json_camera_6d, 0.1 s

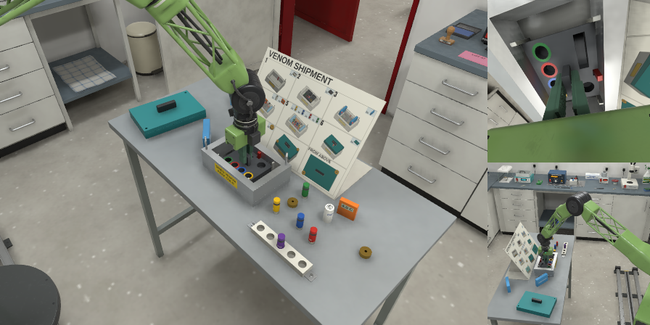R 5 -4 1126, 0 73 69, 75 -46 48, 11. Base. Camera 818, -1 -73 -68
{"arm": {"position": [0.005, -0.004, 1.126], "rotation": [-0.664, -0.512, 0.545, 0.748, -0.458, 0.481], "gripper": 0.011}, "base": [0.000, 0.000, 0.000]}

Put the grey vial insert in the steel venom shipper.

{"arm": {"position": [0.005, -0.003, 1.127], "rotation": [-0.664, -0.511, 0.545, 0.747, -0.457, 0.482], "gripper": 0.038}, "base": [0.000, 0.000, 0.000]}
